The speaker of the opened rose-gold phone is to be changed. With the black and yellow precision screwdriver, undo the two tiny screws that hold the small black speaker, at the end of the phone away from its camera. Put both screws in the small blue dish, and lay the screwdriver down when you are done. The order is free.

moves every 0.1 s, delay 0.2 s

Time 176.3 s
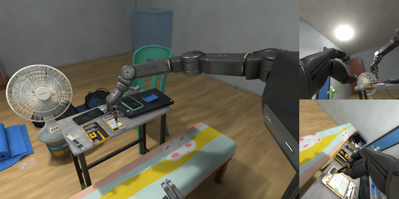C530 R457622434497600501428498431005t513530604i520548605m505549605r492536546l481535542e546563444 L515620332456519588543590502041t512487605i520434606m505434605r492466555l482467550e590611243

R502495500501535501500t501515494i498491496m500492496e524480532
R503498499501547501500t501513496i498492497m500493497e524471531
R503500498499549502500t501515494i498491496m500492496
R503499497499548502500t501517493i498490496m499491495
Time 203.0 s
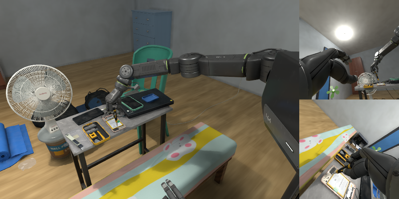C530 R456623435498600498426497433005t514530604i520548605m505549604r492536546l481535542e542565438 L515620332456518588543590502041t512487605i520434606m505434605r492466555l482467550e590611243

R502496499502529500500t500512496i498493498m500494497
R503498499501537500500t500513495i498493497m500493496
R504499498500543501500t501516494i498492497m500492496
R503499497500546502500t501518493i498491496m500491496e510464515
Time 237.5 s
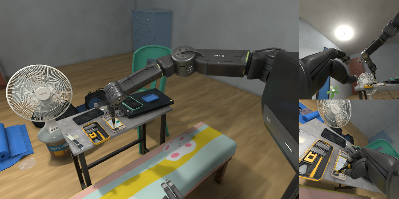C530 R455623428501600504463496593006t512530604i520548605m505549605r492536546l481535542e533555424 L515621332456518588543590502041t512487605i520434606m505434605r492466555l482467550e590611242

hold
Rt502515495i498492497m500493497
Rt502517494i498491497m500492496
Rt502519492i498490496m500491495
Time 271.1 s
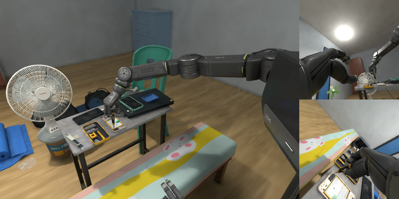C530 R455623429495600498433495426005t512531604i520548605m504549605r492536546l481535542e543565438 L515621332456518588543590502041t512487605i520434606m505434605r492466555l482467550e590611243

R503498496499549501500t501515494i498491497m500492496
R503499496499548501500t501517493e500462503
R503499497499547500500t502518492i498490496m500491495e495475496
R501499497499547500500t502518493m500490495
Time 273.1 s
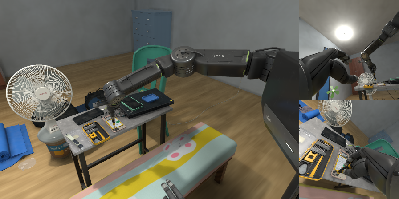C530 R455622428503600504464498593006t512530604i520548605m505549605r492536546l481535542e533555422 L515621332456518588543590502041t512487605i520434606m505434605r492466555l482467550e590611243

R501499502
R500499503
R500499503
hold
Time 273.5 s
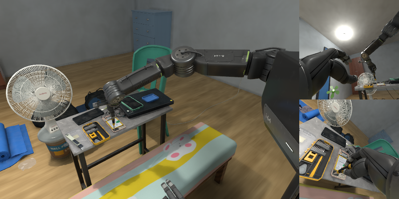C530 R455622428503600504463498593006t512530604i520548605m505549605r492536546l481535542e533555422 L515621332456518588543590502041t512487605i520434606m505434605r492466555l482467550e590611243

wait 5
R501500500
R502501500
R502502500
R502502500
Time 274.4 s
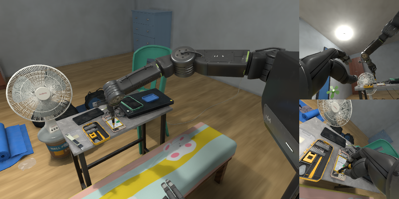C530 R455622429503600504464498593006t512530604i520548605m505549605r492536546l481535542e533555422 L515620332456518588543590502041t512487605i520434606m505434605r492466555l482467550e590611243

R501502500
R501502500
hold
Rt503515495i498492497m500492496
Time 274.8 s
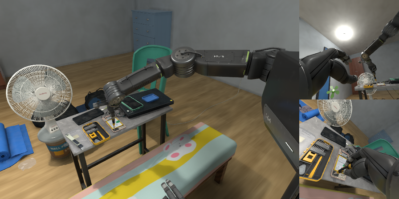C530 R455623429503600504464498593006t512530604i520548605m505549605r492536546l481535542e533555422 L515620332456518588543590502041t512487605i520434606m505434605r492466555l482467550e590611243

Rt503517494i498491497m499491496
Rt503519492i498490496m499490495
hold
hold
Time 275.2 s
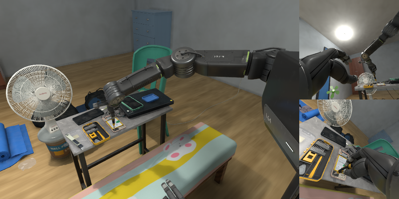C530 R455623429503600504464498593006t513530604i519548605m505549605r492536546l481535542e533556422 L515620332456518588543590502041t512487605i520434606m505434605r492466555l482467550e590611243

Rt503518493
hold
hold
R501501500500486500500e505493513
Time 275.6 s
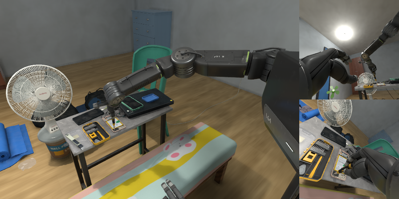C530 R455623429503600504464498593005t513530604i520548605m504549605r492536546l481535542e533556422 L515620332456518588543590502041t512487605i520434606m505434605r492466555l482467550e590611243

R501501500500472500500
R502501500500461500500
R503501500500457500500
R502501499500455500500e520490535
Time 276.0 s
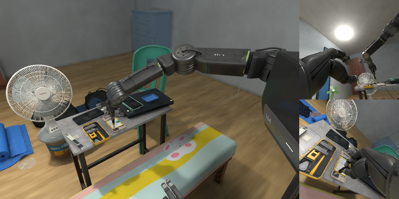C530 R454623429502600505447497585005t513530604i520548605m504549605r492536546l481535542e534554425 L515621332456518588543590502041t512487605i520434606m505434605r492466555l482467550e590611243

R502501499500455500500
R502501499499455500500
R502501500499455500500
R502501500499455500500
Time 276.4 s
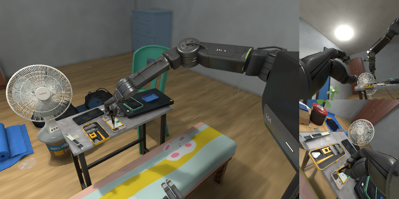C530 R455623428500600506416497554005t513530604i520548605m504549605r492536546l481535542e540550437 L515620332456518588543590502041t512487605i520434606m505434605r492466555l482467550e590611243

R502501500499455500500
R502501500500455501500t501518493
R501501501500455501500
R501501502500455501500
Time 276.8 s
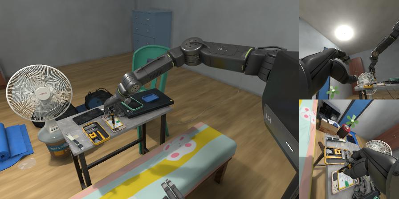C530 R455623428499600505400499506005t514530604i520548605m504548604r492536546l481535542e546551444 L515620332456518588543590502041t512487605i520434606m505434605r492466555l482467550e590611243

R501501501499455501500
R501501501499455501500
R502500500498457501500
R502497499498469501500
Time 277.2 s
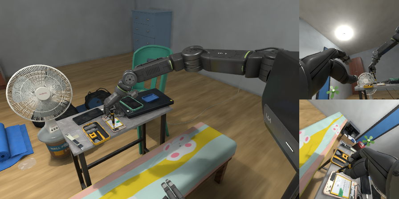C530 R455623429497600504413499450005t514530604i520548605m504548604r492536546l481535542e547559445 L515620332456518588543590502041t512487605i520434606m505434605r492466555l482467550e590611243

R502494498499486501500t500518493
R502494498500512501500e509490515
R502495499501535500500t499515494i498491496m501493496e519479528
R503498499500547501500t499513495i498492497m501493497e516468526
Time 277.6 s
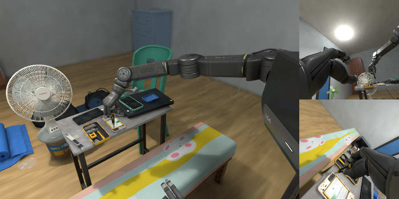C530 R455623429495600501433498426005t513530604i520548605m504549605r492536546l481535542e543565438 L515621332456518588543590502041t512487605i520434606m505434605r492466555l482467550e590611243

R502499498498550502500t500515494
R502499497498550502500t502517493i498491496m499491495e501469503
R502499497498550502500t502518493m499490495
R501498498499552502500
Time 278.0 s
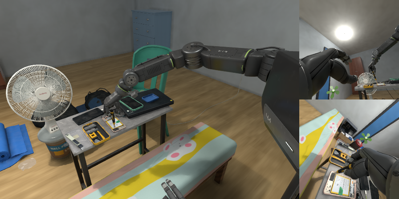C530 R455622429497600505405498469006t511530604i519548605m506550605r492536546l481535542e547556446 L515620332456518588543590502041t512487605i520434606m505434605r492466555l482467550e590611243

R500497499499555502500
R499497500500558502500
R499497500501560502500e475503466
R499498500501560502500
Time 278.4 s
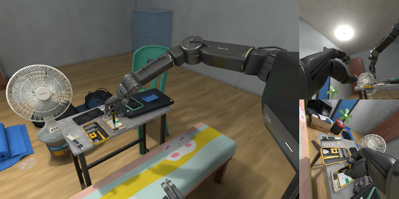C530 R456622428499600505402498520006t511530604i519548605m505550605r492536546l481535542e545550444 L515620332456518588543590502041t512487605i520434606m505434605r492466555l482467550e590611243

R500500500501560501500e471509449
R501500499501553501500
R502500498501536500500t503518493i499491497
hold
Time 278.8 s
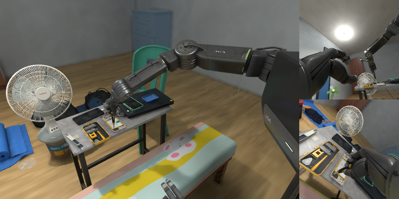C530 R455622429500600505443496582006t511530604i519548604m505550605r492536546l481535542e537551432 L515620332456518588543590502041t512487605i520434606m505434605r492466555l482467550e590611243

Rt503517494i499492497
Rt503512496i499494498m500493497
hold
hold
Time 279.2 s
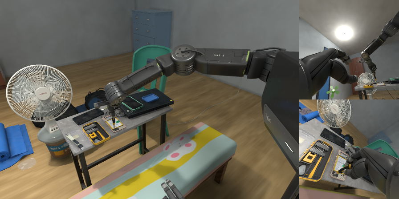C530 R455622428501600505463496593006t512530604i519547605m505550605r492536546l481535542e533554423 L515620332456518588543590502041t512487605i520434606m505434605r492466555l482467550e590611243

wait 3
R501500501
R501501501
R501502500
R501502500
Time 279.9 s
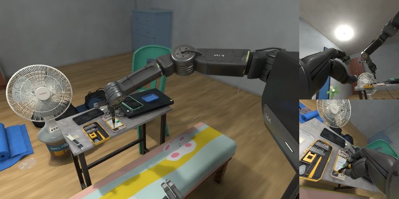C530 R455622428502600505464496593006t513530604i520548605m506550605r492536546l481535542e533554423 L515621332456518588543590502041t512487605i520434606m505434605r492466555l482467550e590611243

R501502500
R501502500
R501502500
Rt502515495i498493497m499492496
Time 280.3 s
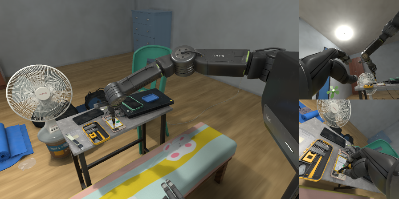C530 R455623428502600505464496593006t513530604i520548605m506550605r492536546l481535542e533554423 L515620332456518588543590502041t512487605i520434606m505434605r492466555l482467550e590611243

Rt502517494i498492497m499491496
Rt503519492i498491496m499490495
hold
hold
